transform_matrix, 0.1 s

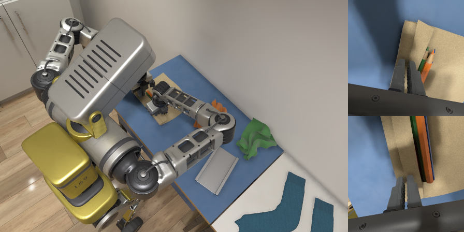R 373 24 836, 7 13 -99, 99 -14 5, 6. L 393 150 836, 5 -6 -100, 99 -14 5, 7. Base. Camera -84 -361 1789, 45 28 -85, 67 -73 11
right matrix: 0.134 0.988 0.072 0.373 0.982 -0.142 0.126 0.024 0.135 0.054 -0.989 0.836; gripper: 0.006
left matrix: 0.145 0.988 0.046 0.393 0.988 -0.142 -0.060 0.150 -0.053 0.054 -0.997 0.836; gripper: 0.007
base: 0.000 0.000 0.000

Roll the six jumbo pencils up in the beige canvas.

right matrix: 0.134 0.988 0.073 0.374 0.982 -0.142 0.127 0.025 0.135 0.054 -0.989 0.831; gripper: 0.008
left matrix: 0.144 0.988 0.046 0.393 0.988 -0.142 -0.061 0.150 -0.054 0.054 -0.997 0.830; gripper: 0.008
